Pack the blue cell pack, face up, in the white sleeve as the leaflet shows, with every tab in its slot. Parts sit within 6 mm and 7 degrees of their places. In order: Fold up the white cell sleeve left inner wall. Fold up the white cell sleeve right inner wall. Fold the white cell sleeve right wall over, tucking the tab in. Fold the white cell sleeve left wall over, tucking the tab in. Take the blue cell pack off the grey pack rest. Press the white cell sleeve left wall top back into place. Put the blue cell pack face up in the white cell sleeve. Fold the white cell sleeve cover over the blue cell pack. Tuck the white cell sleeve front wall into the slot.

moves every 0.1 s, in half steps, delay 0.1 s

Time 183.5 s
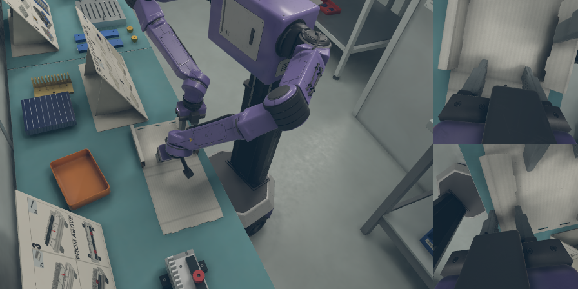C549 R494734469489599495407488465031e451633522 L478738443479586546591501541066e553638405

R492506497499500506500
hold
R492504497
hold
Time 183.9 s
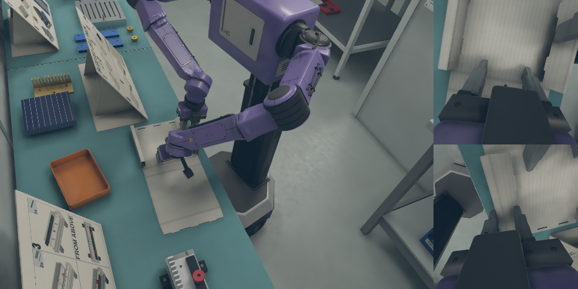C549 R494735469486599494408485465031e452632521 L478738443479586546591501541066e553638405

R492504497
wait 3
R492508497
R492510497500500500496
R492512497
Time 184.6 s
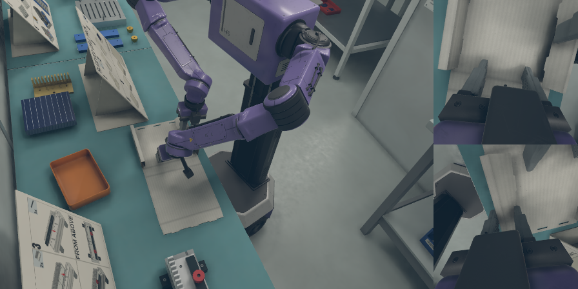C549 R494735469487599494408486465029e452633521 L478738443479586546591501541066e553638405

R491512496
R491514496
R492514497500502500497e495514503
hold
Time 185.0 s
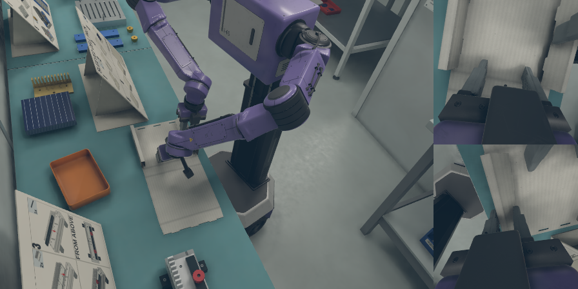C549 R494736469487599494408486464026e452633521 L478738443479586546591501541066e553638405

R494512497500500500497
R494510497502500498500
R492510497502500498497
R494508497503502496500
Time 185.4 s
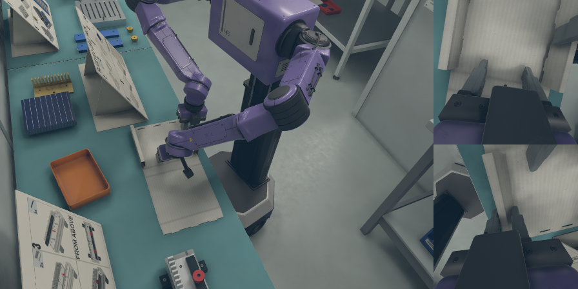C549 R494737469488599495407487464022e451635521 L478738443479586546591501541066e553638405

R493508495501500496500
R494506497501500496500
R494506497503500494496
R496506497
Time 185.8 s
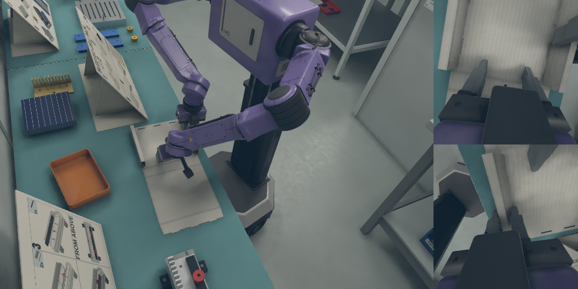C549 R494738469491599496407490464019e451636522 L478738443479586546591501541066e553638405

R494506497503502494500
R496506497503500492500
R496504497504500491495
R498504498504500491500
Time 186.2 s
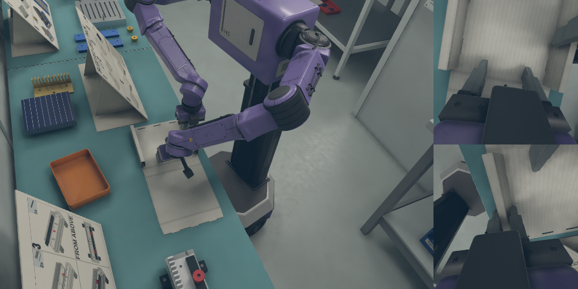C549 R494738469495600498407494464019e450637523 L478738443479586546591501541066e553638405

R498504498504500489500
hold
hold
hold
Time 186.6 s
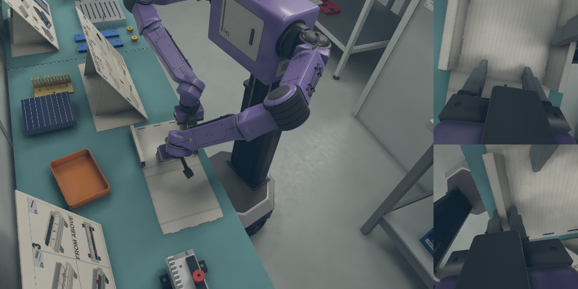C549 R494738469498600499407498464019e449638524 L478738443479586546591501541066e553638405

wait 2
R500502498
hold
R500500500
hold
R500498500
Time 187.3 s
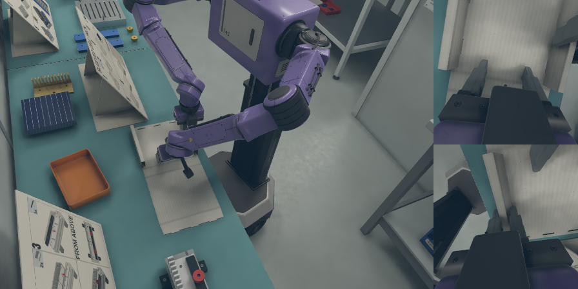C549 R494738469498600499407498464018e449638524 L478738443479586546591501541066e553638405

hold
R500498500
R500498500
hold
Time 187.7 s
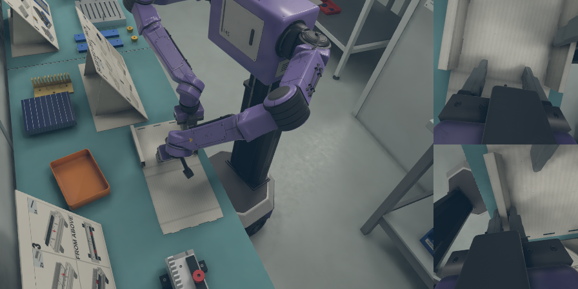C549 R495737469499600499407499464017e449638524 L478738443479586546591501541066e554638405

hold
R500498500500500498495
hold
R502498500
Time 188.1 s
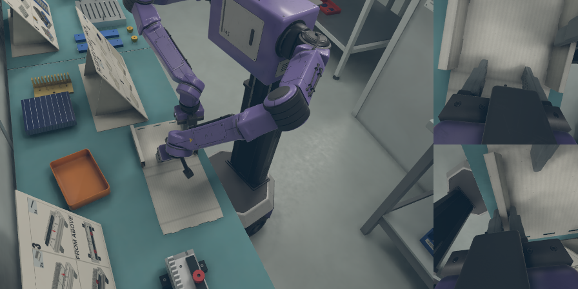C549 R495737469499600499407499464016e449637524 L478738443479586546591501541066e554638405

hold
hold
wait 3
R500498500502500498496
R502498500502500498504
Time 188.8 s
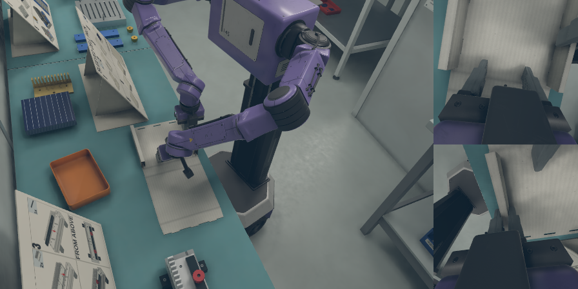C549 R495737469499600499407499464014e449637524 L478738443479586546591501541066e554638405

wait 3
L500514500
hold
R500502498
R500504498
R500506498
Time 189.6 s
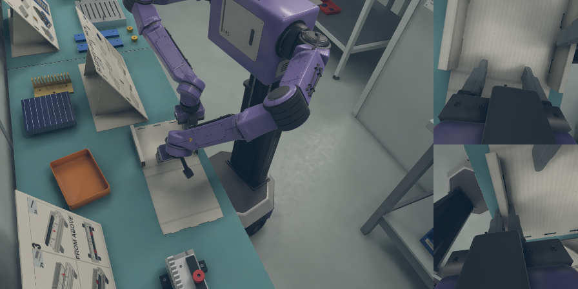C549 R495737469499600500407499464012e449637524 L478738443479586546591501541066e553638405

R500508498
hold
R500510498 L500516500
R498512498
R498514498
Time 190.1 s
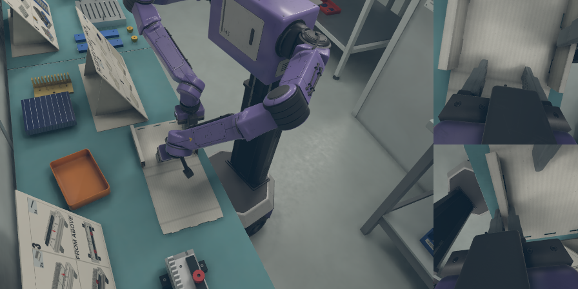C549 R495737469499600499407499464012e449637524 L478738443479586546591501541066e553638405

R498516498
R498518498
hold
R498520498
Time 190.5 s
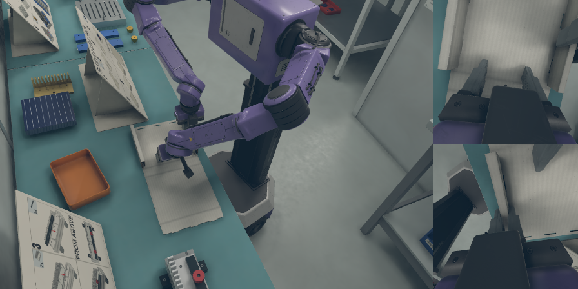C549 R495738469499600499407499464013e449638523 L478738443479586546591501541066e553638405

R498522498e500520498
hold
R498520498
R500520498
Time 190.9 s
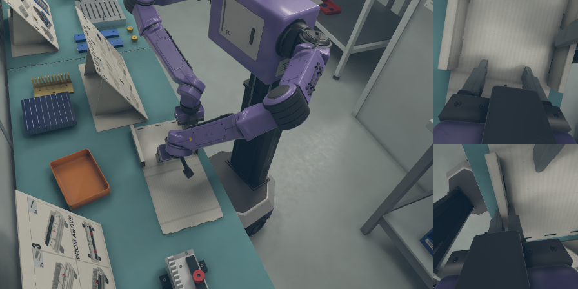C549 R495738469499600499407499464013e449638523 L478738443479586546591501541066e553638405

hold
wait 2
R498518500
R498520500
R496522499
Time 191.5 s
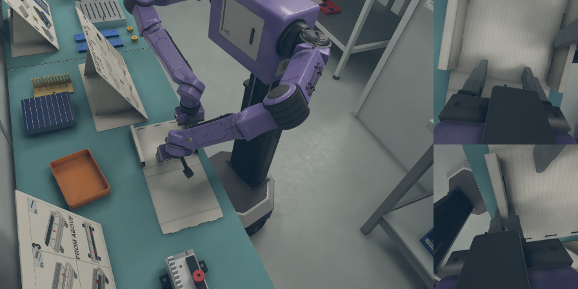C549 R495739469499600499407499464012e449639523 L478738443479586546591501541066e553638405

R496524499
R496524499
R496526499
hold
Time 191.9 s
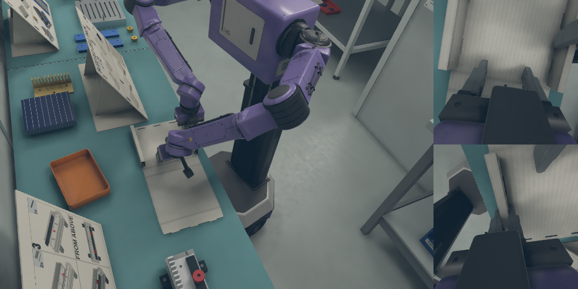C549 R495739469499600499407499464013e449639523 L478738443479586546591501541066e553638405

R496526499 L500518500
hold
hold
R496526499503500496500
R494526499503500494500
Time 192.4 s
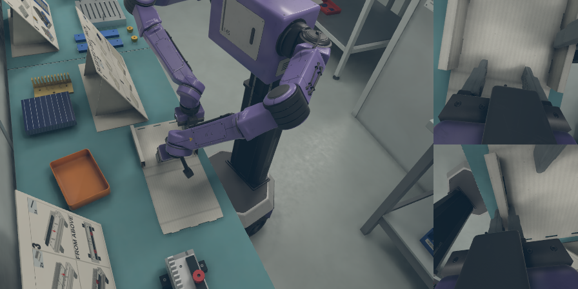C549 R495739469499600499407499464012e449639523 L478738443479586546591501541066e553638405

R494526499503500492500
R494526499504502491500
R492524499504502491500
hold
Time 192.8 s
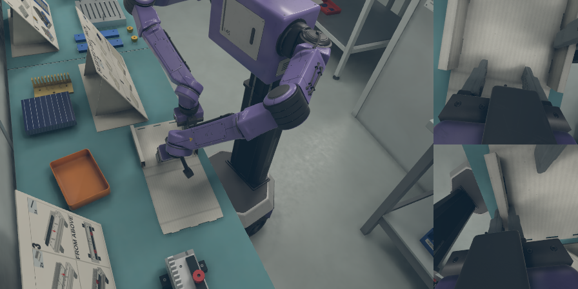C549 R495739469503600500407503464013e449640524 L478738443479586546591501541066e553638405

R492520499503500494500
R494516499
R494512499
R494508499
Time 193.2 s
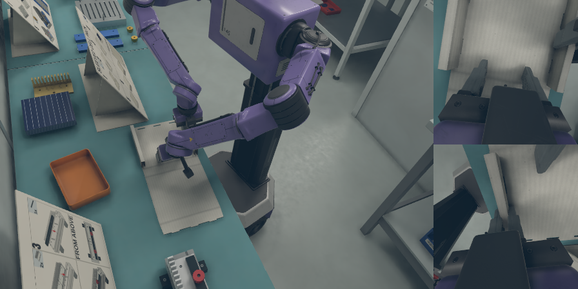C549 R495739469505600501407505464013e448641525 L478738443479586546591501541066e553638405

R494506499
R494502499500500500500
hold
L500516498
hold
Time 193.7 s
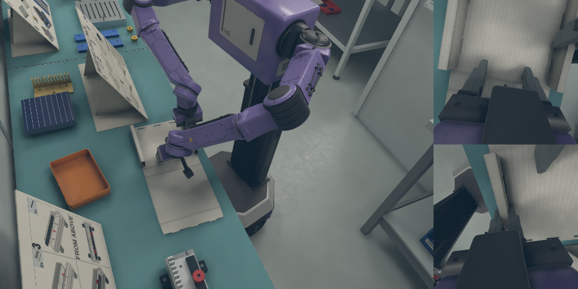C549 R495739469505600501407505464013e448640525 L478738443479586546591501541066e553638405

hold
R496500499500500502514
R496498499499500504506
R496496499499500504500
R498496498499500504506e500498500
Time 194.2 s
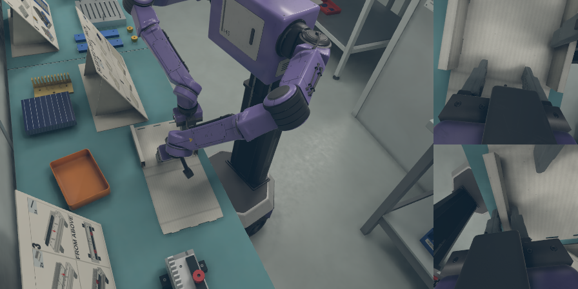C549 R495739469504600501407504464019e448639525 L478738443479586546591501541066e553638405

R498496498499500506500
R498494498
R498496498499500504500
hold
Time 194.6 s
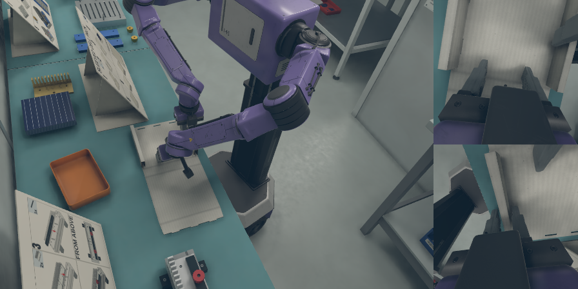C549 R495738469500600500407500464025e449638524 L478738443479586546591501541066e553638405

hold
hold
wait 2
R498498498500500500503 L500510498
R498492498500500500505 L503504496498502500500
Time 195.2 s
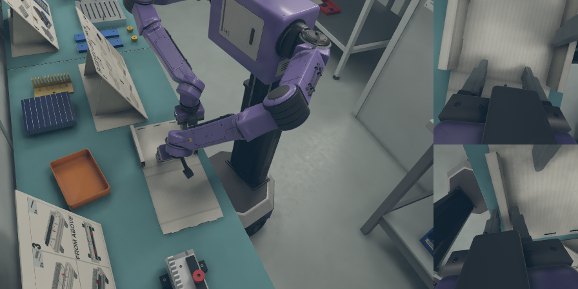C549 R495737469500600500407499464025e449638524 L478738443479586546591501541066e553638405

R498486498 L503494494496502497500
R498482498500500500504 L503486492
R500476500 L503474492496500499500
R502470502500500500505 L503466492496500499500
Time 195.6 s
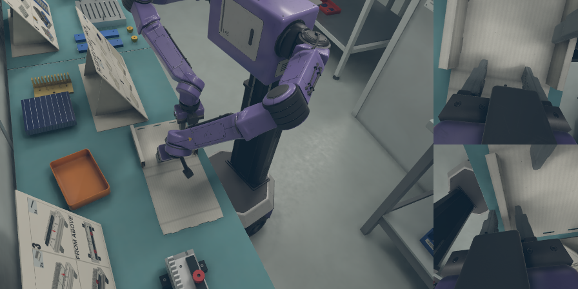C549 R495735469500600500407500464034e449636524 L479737442480587545592500540066e554635405

R502464502 L505458495494500499500
R500460500500500500505e494482511 L503454496494500497503
R498454500e496476511 L501450496494500497500
R498446502500498500504e493472517 L501444496492500497500
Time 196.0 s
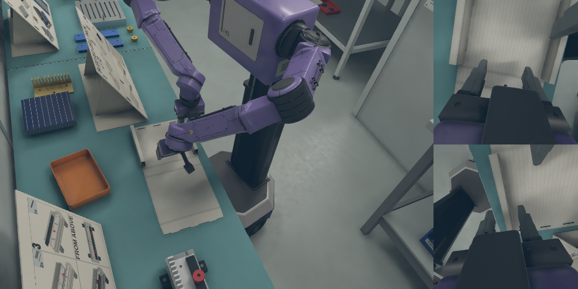C549 R495729469500600499407499464044e448632526 L479730441481589542592501540069e555629405

R493434505500496500500 L498434498491498494500
R490422508500494498505 L496424499489496494500
R479410515500492500500e486450542 L494414501489494494500
R470398519500492500505e484446554 L490406498487494494503
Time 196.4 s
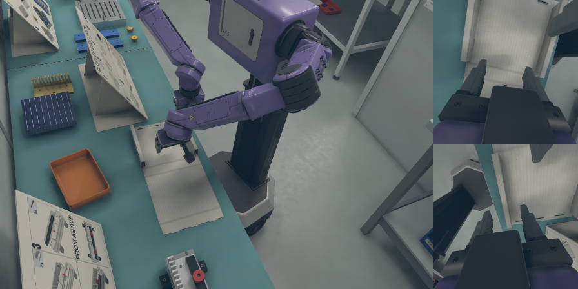C549 R494719470500600499407499462053e447626529 L479720441482591538591501541069e556621407

R459388525502492500500e484444564 L486398499487494494500
R452382530502492500505e485444574 L482394501485494491500
R447380533502492500500e485448581 L479392502485494491500
R441384534500492500505e489454583 L477396504485494491500
